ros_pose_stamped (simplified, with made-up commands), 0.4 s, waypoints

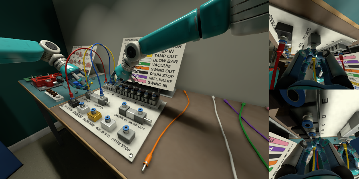R 629 95 75, 43 49 -76, -18 87 46, 0, tips 0 2 119, 7 0 123, 0 13 123, -12 0 123. L 582 242 71, -8 -64 -76, 77 45 -46, 1, tips 0 1 119, 6 0 122, 0 -14 121, -12 0 121. Base. Head 0 25. Camera 168 -1 249, 91 0 -42, 0 -100 0
right_pose: {position: {x: 0.6293, y: 0.0949, z: 0.0751}, orientation: {x: -0.033, y: 0.937, z: 0.253, w: 0.238}}
right_gripper: {position: 0.0000}
right_thumb: {thumb_x: 0.0000, thumb_y: 0.0017, thumb_z: 0.1193}
right_index: {index_x: 0.0068, index_y: 0.0000, index_z: 0.1233}
right_middle: {middle_x: 0.0000, middle_y: 0.0135, middle_z: 0.1229}
right_ring: {ring_x: -0.0120, ring_y: 0.0000, ring_z: 0.1229}
left_pose: {position: {x: 0.5821, y: 0.2425, z: 0.0708}, orientation: {x: 0.412, y: 0.843, z: -0.327, w: 0.115}}
left_gripper: {position: 0.0010}
left_thumb: {thumb_x: 0.0000, thumb_y: 0.0008, thumb_z: 0.1191}
left_index: {index_x: 0.0060, index_y: 0.0000, index_z: 0.1222}
left_middle: {middle_x: 0.0000, middle_y: -0.0136, middle_z: 0.1210}
left_ring: {ring_x: -0.0123, ring_y: 0.0000, ring_z: 0.1207}
base: {forward: 0.0000, left: 0.0000, turn_left: 0.000}
head: {pan: -0.001, tilt: 0.438}

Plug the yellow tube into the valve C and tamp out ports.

right_pose: {position: {x: 0.6293, y: 0.0969, z: 0.0751}, orientation: {x: -0.034, y: 0.940, z: 0.248, w: 0.232}}
right_thumb: {thumb_x: 0.0000, thumb_y: 0.0037, thumb_z: 0.1128}
right_index: {index_x: -0.0117, index_y: 0.0000, index_z: 0.1053}
right_middle: {middle_x: 0.0000, middle_y: -0.0070, middle_z: 0.1064}
right_ring: {ring_x: 0.0075, ring_y: 0.0000, ring_z: 0.1064}
left_pose: {position: {x: 0.5821, y: 0.2445, z: 0.0708}, orientation: {x: 0.411, y: 0.845, z: -0.323, w: 0.110}}
left_gripper: {position: 0.0000}
left_thumb: {thumb_x: 0.0000, thumb_y: -0.0017, thumb_z: 0.1172}
left_index: {index_x: 0.0006, index_y: 0.0000, index_z: 0.1187}
left_middle: {middle_x: 0.0000, middle_y: -0.0086, middle_z: 0.1180}
left_ring: {ring_x: -0.0073, ring_y: 0.0000, ring_z: 0.1177}
head: {pan: -0.004, tilt: 0.439}
